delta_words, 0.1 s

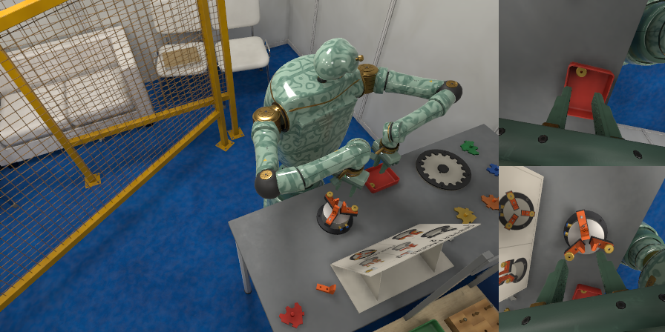R 294 994 659, -1 100 0, -80 0 60, 42. L 484 1094 832, 0 100 0, -39 0 92, 30. Base. Camera 2093, -4 79 62, 100 5 0

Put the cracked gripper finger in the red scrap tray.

R left 2 down 17 away 1 L down 16 B500500500
